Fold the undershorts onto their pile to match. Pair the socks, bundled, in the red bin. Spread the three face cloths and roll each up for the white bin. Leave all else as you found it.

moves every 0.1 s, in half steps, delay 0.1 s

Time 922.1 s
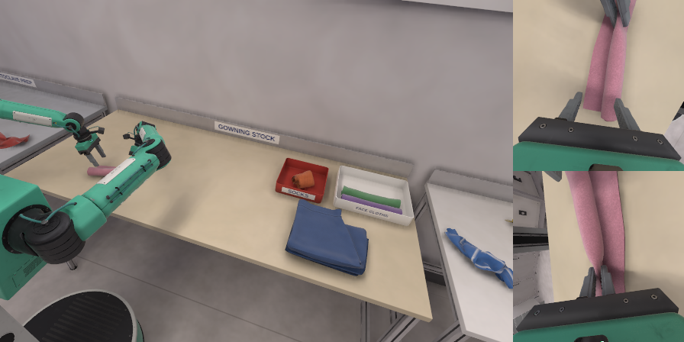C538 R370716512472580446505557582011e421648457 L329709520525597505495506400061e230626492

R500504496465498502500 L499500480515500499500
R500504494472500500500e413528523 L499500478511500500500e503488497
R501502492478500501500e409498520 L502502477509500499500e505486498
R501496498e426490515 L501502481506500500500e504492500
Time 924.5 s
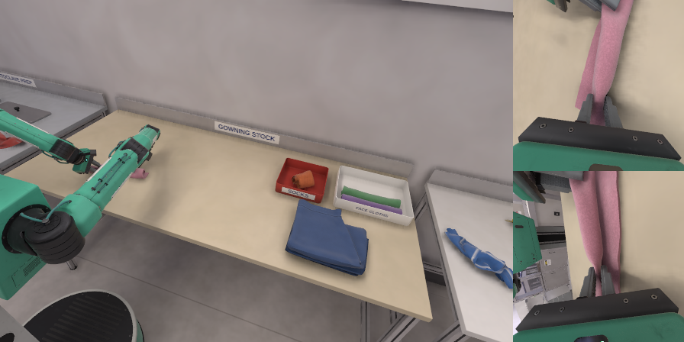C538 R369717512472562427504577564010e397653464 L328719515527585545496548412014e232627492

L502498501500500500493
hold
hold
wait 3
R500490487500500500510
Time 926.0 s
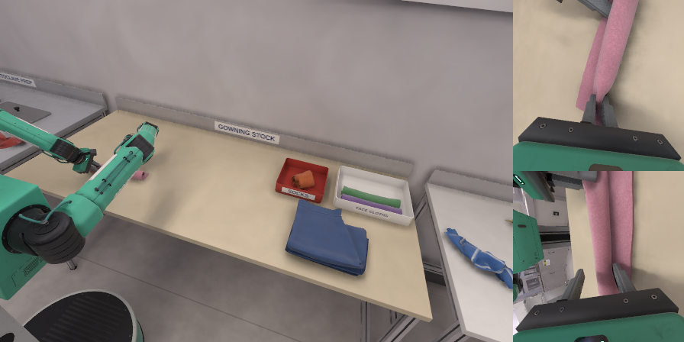C538 R369712511472566430504573568058e405647462 L328719515527585545496548412011e232627492

R501494520520500499500 L501498498497500501500
R501494513520500499500e515486493 L500500496482500502500
R500492504522500499500e531480490 L500502494463500503500
R501488503522500499500e535476487 L501500496454500504500
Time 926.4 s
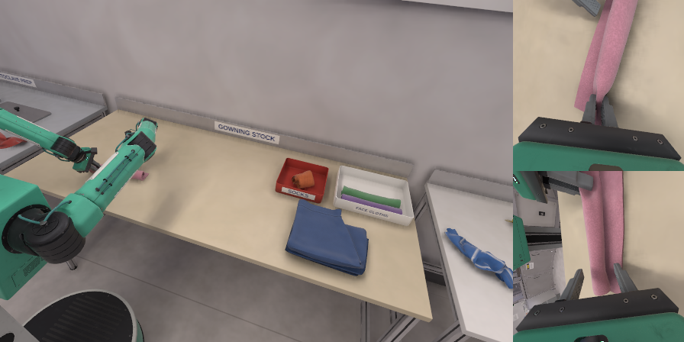C538 R369711514472574439504564577058e406644461 L328719515527589538496540408011e232626492

R501484503522500499500 L501498498452500503500
R501486503522502499500 L499496502451500501500
R501488503522502498500 L501496503451500501500
R501488503522500498500 L501494503450502503504
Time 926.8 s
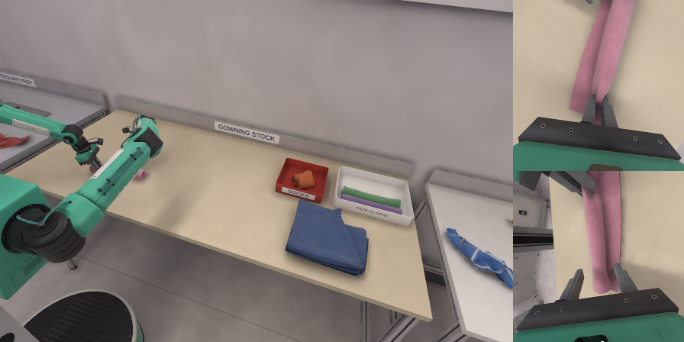C538 R370709515473583452505551586058e414636458 L328718516525597505496506400011e231627492

R499488502523500500503 L500494500452502503500
R500492504532500499500 L500496500457500501500
R502494507543500499500 L503496499461500501500
R502496507548500498500e538452465 L501496498463500501500
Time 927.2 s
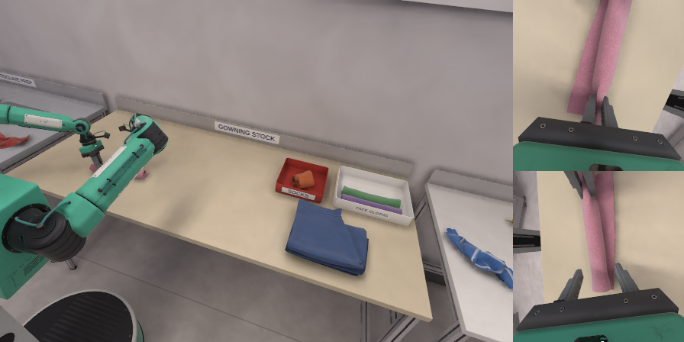C538 R370708517474592471505532595061e421628454 L328718517524593473496474404011e234635495

R502496507548500498500 L500496500463500503500
R502496507548500498500 L501496503463500501500
R502496505546500498500e531470469 L501498503463500501500
R501498496535500498500e529484474 L501500503461500502500
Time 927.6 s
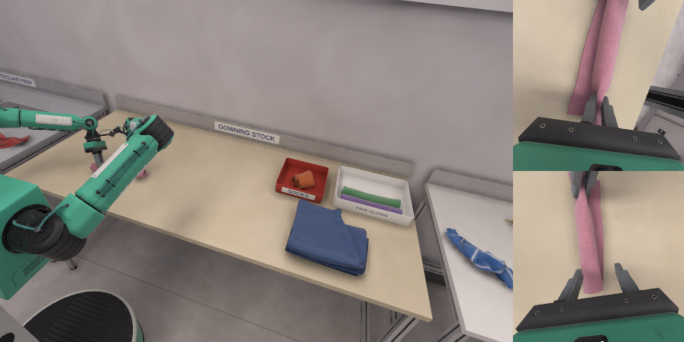C538 R370707519476597504505497600061e429618445 L329717517523583450496449414011e239643497

R497500484523500500503 L501500503458502504500
R499504474517502500500e520490482 L500502504456502503500
R498504470515500499500e520492482 L499504504459500502500
R499502478509500499500e514502490 L497502501474500501500
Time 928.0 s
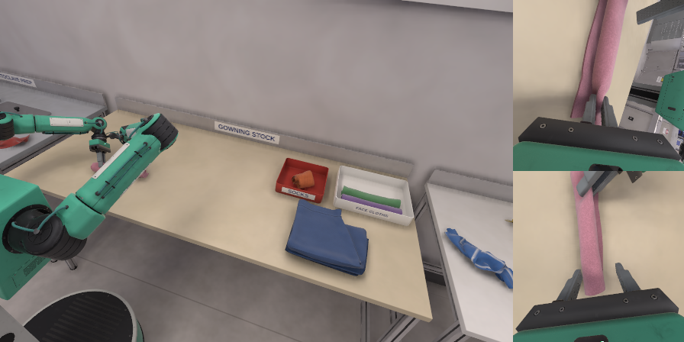C538 R370708516477595521505479598064e435613440 L329718519521565427497425433011e249652500

R498500489 L499500497
R498498495500500500500
hold
R501500498503502499500
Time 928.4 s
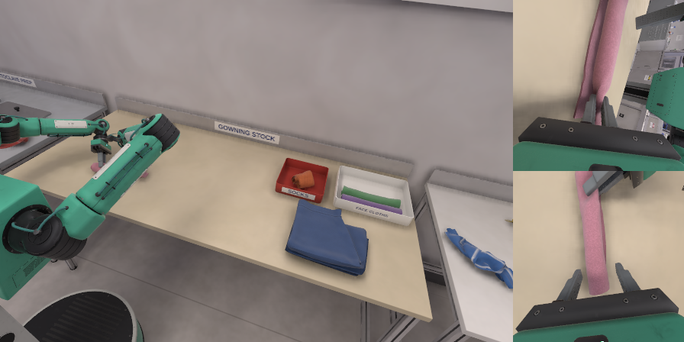C538 R369708514477594524505477597064e436613438 L329718519521559422497421439011e252656500

R503512499516510497500e501498498
R501520498529516498500e501498498
R498526495525512501500e508512503
R498526499517504500497e512530509
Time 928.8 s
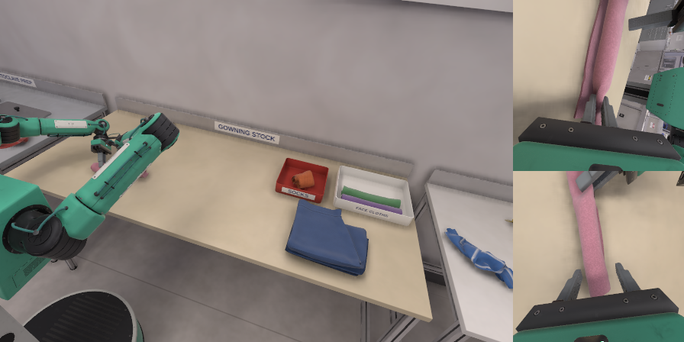C538 R370712514480591538512464593064e436611437 L329718519521559422497421439011e252656500

R501526503511502500500e514538509
R501522503511500500490e512536509
R499512502513500499500e518536504
R500506500516500497490e525544501
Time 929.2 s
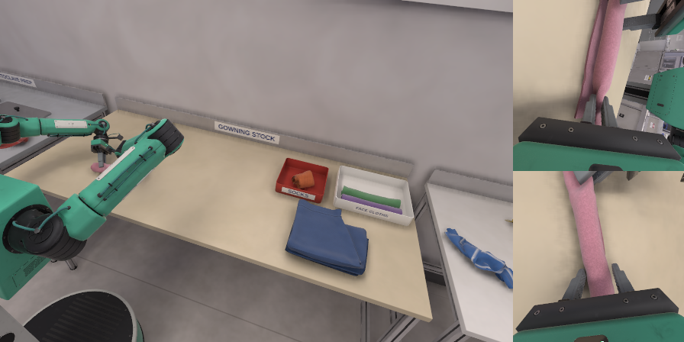C538 R370717514481587546512456589051e439617438 L329718519521559422497421439011e252656500

R502502501511500498500e522540499
R502500501504500500490e513528500
R500500500e506518502
R500500500500500500490
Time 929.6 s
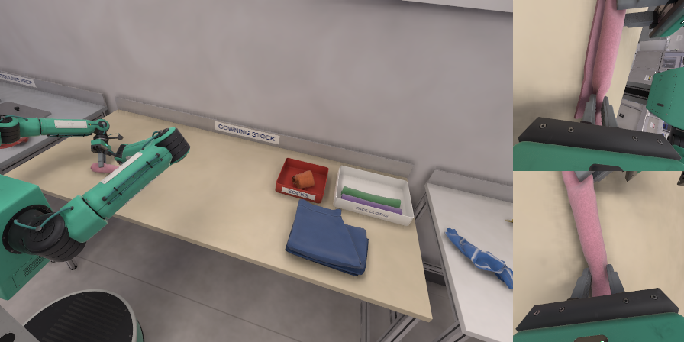C538 R370718515482584551512450586031e444624438 L329718519521559422497421439011e252656500

R500500500
R500500500
hold
R498498499500500500490
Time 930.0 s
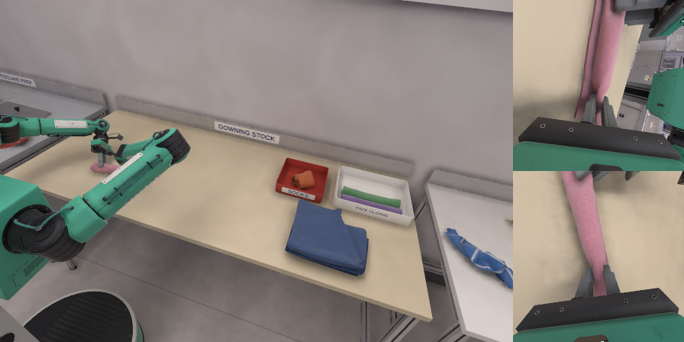C538 R370718515482584551512450586021e444625438 L329718519521559422497421439011e252656500

R500498500500500500490
R500498500502500501493
hold
hold
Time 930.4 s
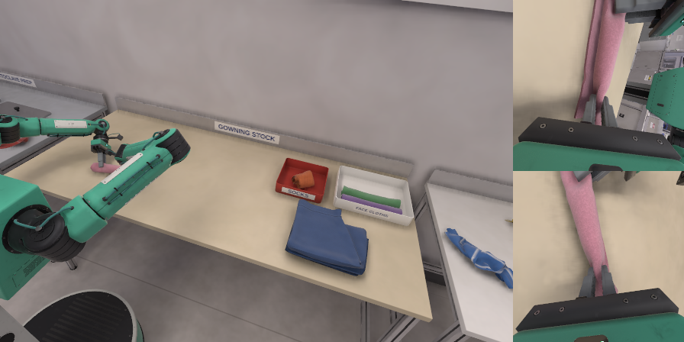C538 R370718516482584551512450586012e444625438 L329718519521559422497421439011e252656500

hold
hold
R501498498
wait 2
L499490491498502499510
L499482485498506499525
L499480485500508500500
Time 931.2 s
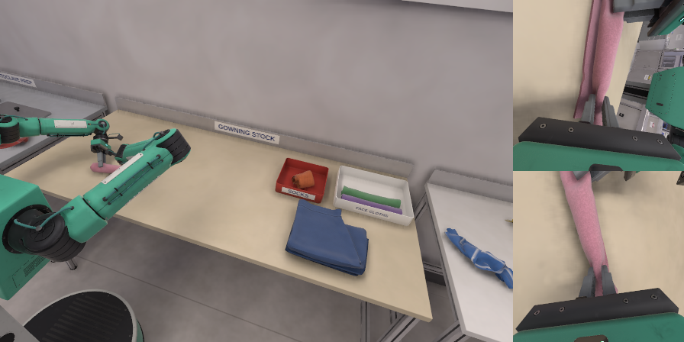C538 R370718516481584551512450586012e444625438 L329717518520559422496420440024e252656500

L500482489500508500517
L498486493500508500500
L499488497502508501503
L500492506509504499500
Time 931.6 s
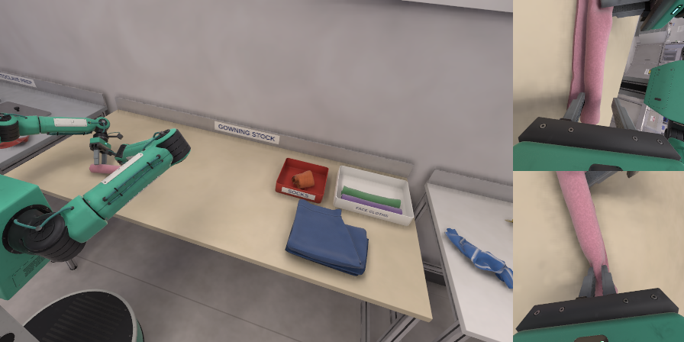C538 R370718516481584552512450586012e444625438 L328714516516559421493421440055e252654500

L503494516513502499503e509486499
L503494520518500498500e510482502
R499500497496500499500 L503496520520500497500e503480499
R500500496480502501500e498510506 L501496513520500497500
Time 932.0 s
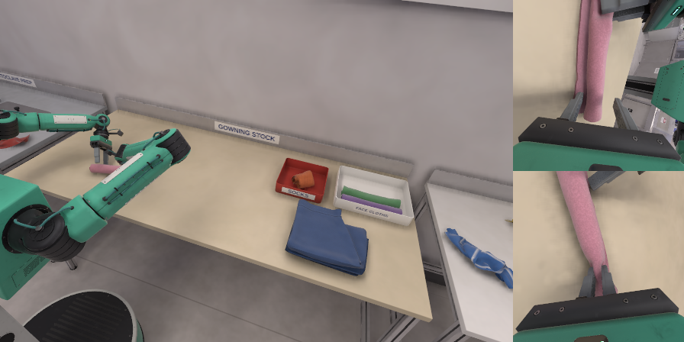C538 R370718516482584551512450586012e444625438 L329713520515567427491427432058e253651500

R500498496464502504500e498522512 L499490508520500497500
R500498496457500506500 L500488504522500498500
R500498496455498507500 L501488503522498498500
R500496496453500506500 L501486503520498497500
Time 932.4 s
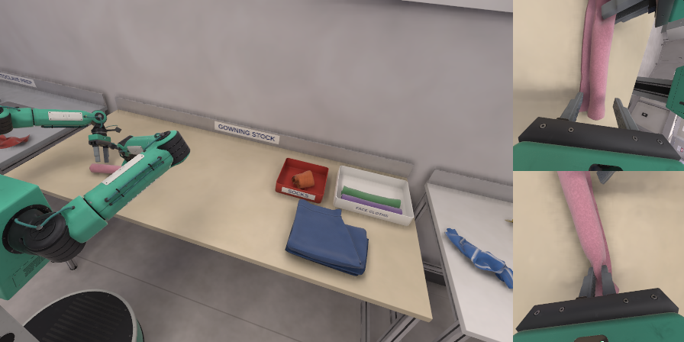C538 R370718515479593529513473595012e443628440 L329712522517577438489439421058e250645500

R500494496452500508500 L499486504520500497500
R498494495452500508500 L499488504522500498500
R500494496455500507500 L500490504525500496503
R498496495459500506492 L503494503532500495500
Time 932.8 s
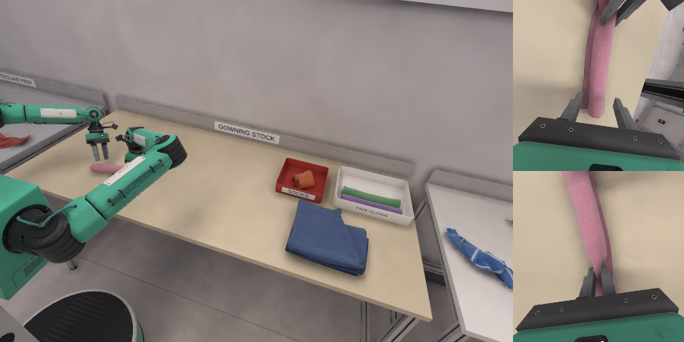C538 R370717515474597496514508599012e439635445 L329709524519585451489453413058e245640498

R500498496462500505500 L502496507541500494500
R500498494463500503500 L500496506545500493500
R500498494463500503500 L500496506547500494500
R500498494464498506500 L502498507547498494500
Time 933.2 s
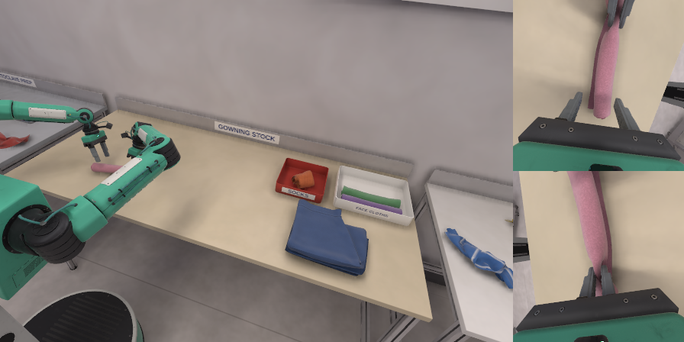C538 R370716514471591470513535593011e432642451 L330709525523595478487481403061e238634496

R500498494464498506500 L502498507546498496500
R498500493460500504500 L500498496536500496500
R499502491457500506500 L499498480523500496503e489476490
R501504492456500505500 L495502466516500497500
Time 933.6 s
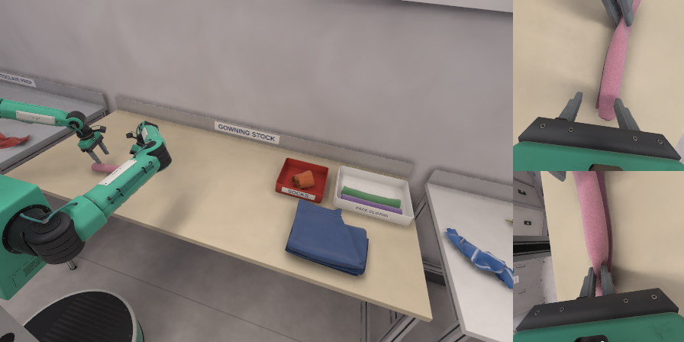C538 R369716513467578446511560580011e421650457 L329709526526596507487510401061e232627492

R501506492458500504500e400556527 L496504458515500499500
R499504491473500503500e423536523 L498502470509500499500
hold
L501498496500500500500
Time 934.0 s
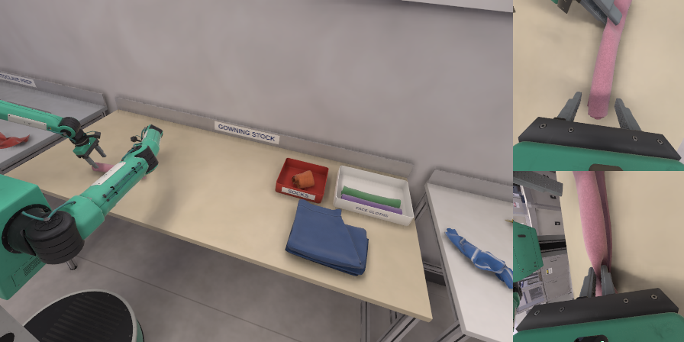C538 R369717513465562430509577564010e406659462 L329710520527595515487519403064e230623490

hold
hold
hold
L502514501523498502500
L505526504542496503497e523498506
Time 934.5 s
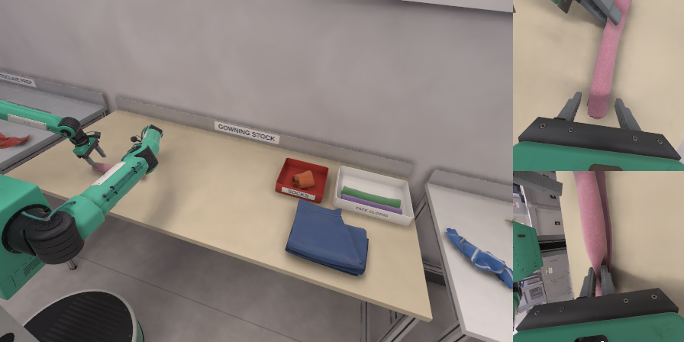C538 R369717513465563430509576564010e406659462 L329710519527595515487519403064e230623490

L508528501536498501500e522512510
L504528500522500499500
L501526503513500499500
L501520503513500499489
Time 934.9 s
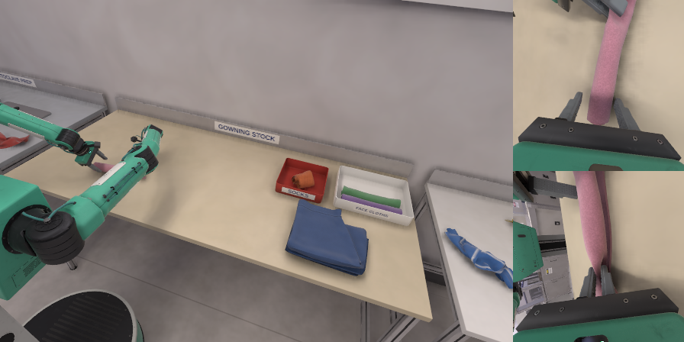C538 R369717513465563430509576564010e406659462 L330716520526589536488541409061e233624491

L502512501516500497500
L500506500518500498491
L499502502513500499500
L502502501504500500490
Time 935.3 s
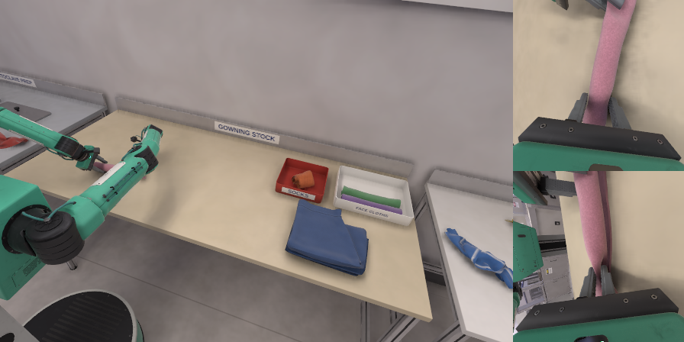C538 R369717513465563430509576564010e406659462 L330719521528584547488552415041e233627493

hold
hold
L501498498
L501498498500500500490
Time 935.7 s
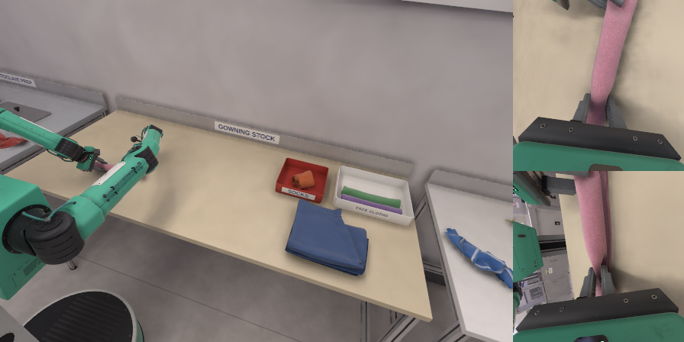C538 R369717513465562430509576564010e406659462 L330720521528583548489552415031e233628493

R501498496 L500500500
hold
hold
L501498498502500501490
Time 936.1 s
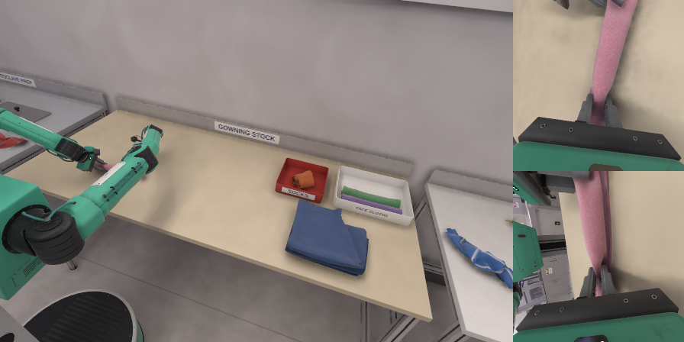C538 R369717513465563430509576564010e406659462 L330720521528584548489552415022e233628493

hold
L501498498500500500493
hold
hold
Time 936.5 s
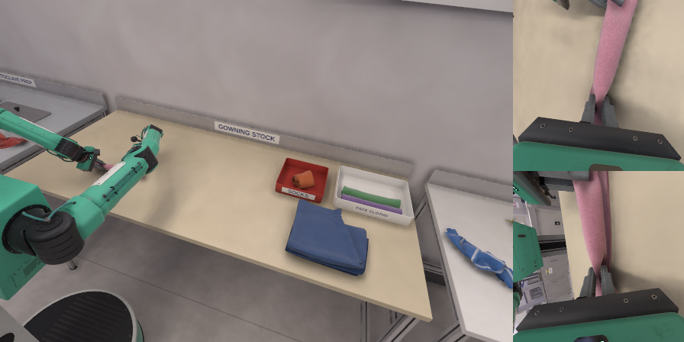C538 R369717513465563430509576564010e406659462 L330720521528583548489552416013e233628493

L501498498
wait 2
R500492489497500501510
R498484482497500501527
R500480483500500500500
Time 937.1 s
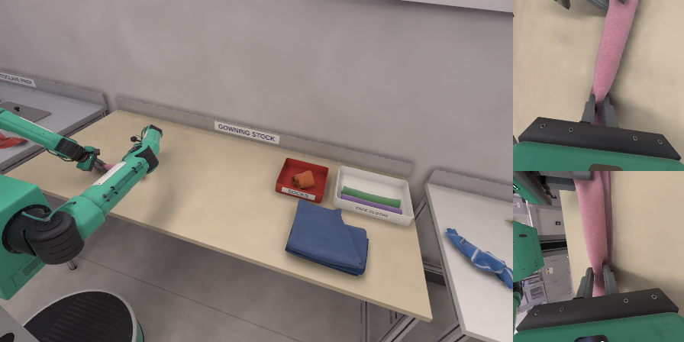C538 R369716512465562430509577563029e406659462 L330720522528583548489552416013e233628493

R501480485500500500516
R499484491
R500488496502500501503
R501492503513500499500
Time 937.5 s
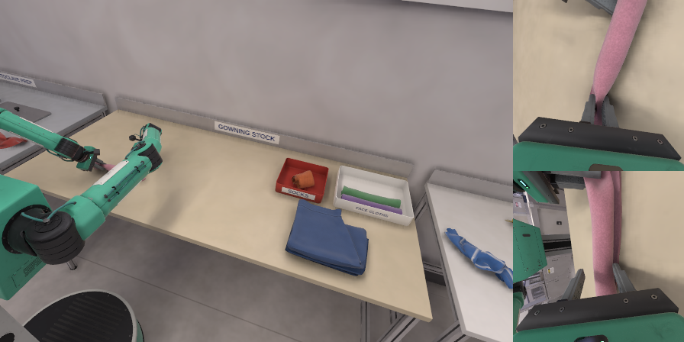C538 R369713510465562430509577563057e411655461 L330719522528583548489552416013e233628493

R503496510525500496503
R503496514531500497500
R503496516531500497500
R503490514536500494500e532454484 L501498498491500501500e499508502
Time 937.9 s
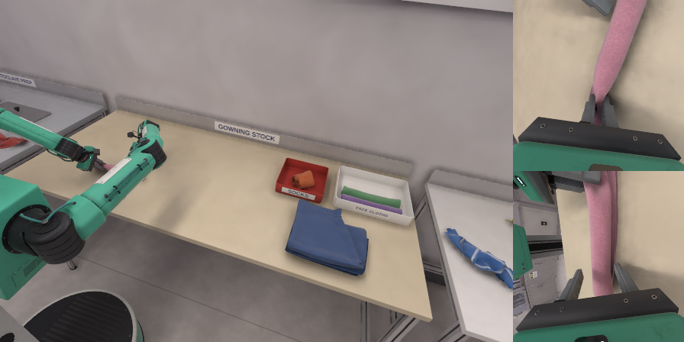C538 R369712513467574442510564576060e416649459 L330719521528583548489552416013e233628493

R502484511541500494500e541442477 L501498498484500503500e493516502
R501478509543500494500 L500498496480500503500
R504478508544500495503 L500498496480500503500
R509482510548500492500 L501498496480500503500
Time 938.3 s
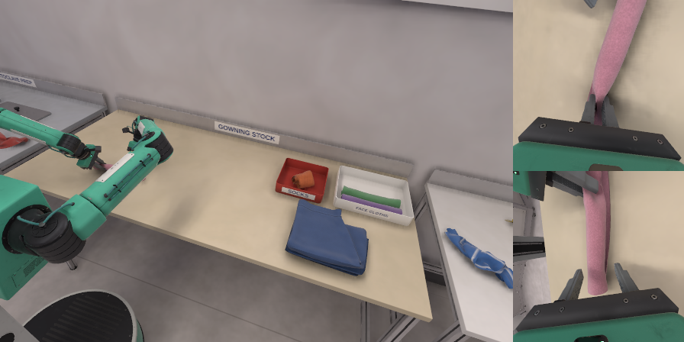C538 R369710516471589466512539591060e425638454 L330719521526589538488542410013e232629493

R515488510551500489500 L503498497480500503500
R519492511552500487500 L501498498478500502500
R519492505551500489507e534446459 L499500497478500502500
R509498482544500491500e530450460 L499502497473500503500
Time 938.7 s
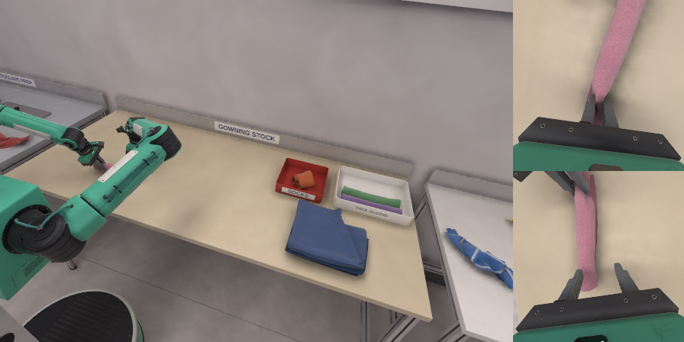C538 R373708518478598501514502599063e435627445 L330719521524594525487528405013e233629493

R499504461534500494500e527460463 L501502498471500504500
R495506466520500499500e517480478 L501502498478500502500
hold
L499500497497500501500
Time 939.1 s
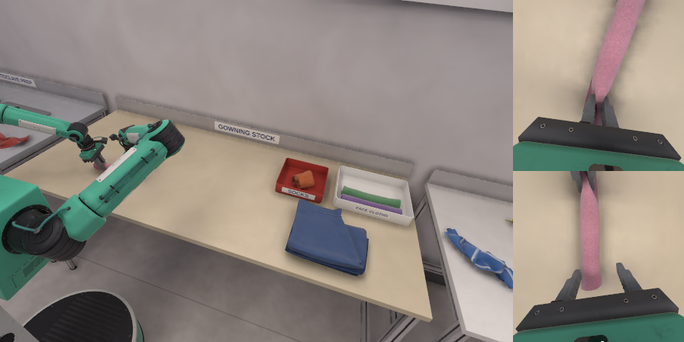C538 R373708513482596522513480597067e440617438 L330719521523597510487513402012e234631494

hold
R500500496498502499497
R498508489496508500497
R498518482493514502500
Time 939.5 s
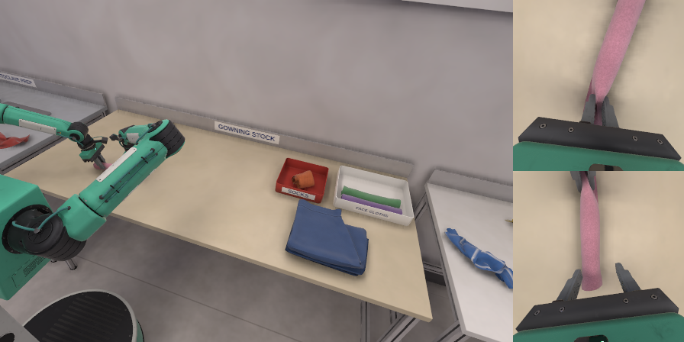C538 R373709513482596521515481597064e440617438 L330719521523597510487513402012e234631494

R498526482490516503500 L499502497
R497528486490516503500
R498530493
R499532497500504500496
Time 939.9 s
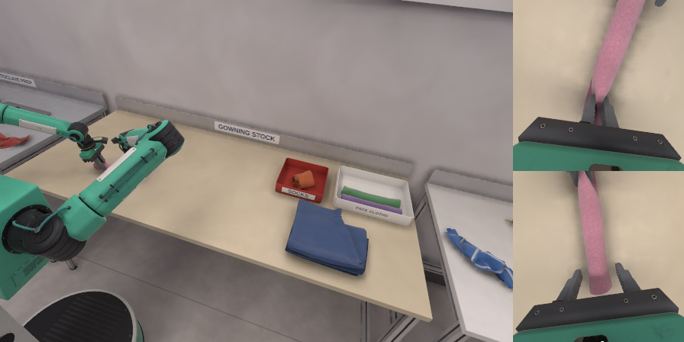C538 R373714510482597517526488596064e439618439 L330719521523597510487513402012e234631494

R500530500
R501524498500500500500
R501514498
hold
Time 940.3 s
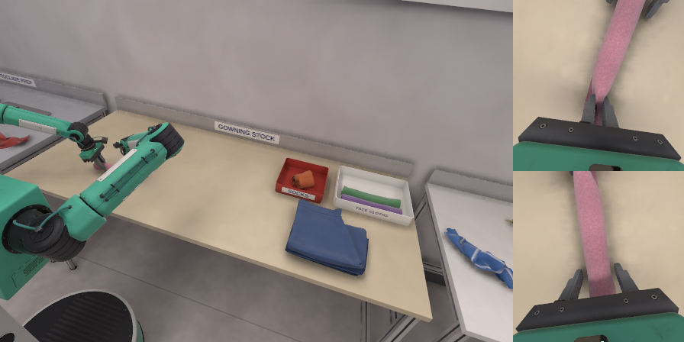C538 R373721510483597517526488596060e439622441 L330719521523597510487513402012e234631494

hold
R499496497500500500487
hold
R500498500
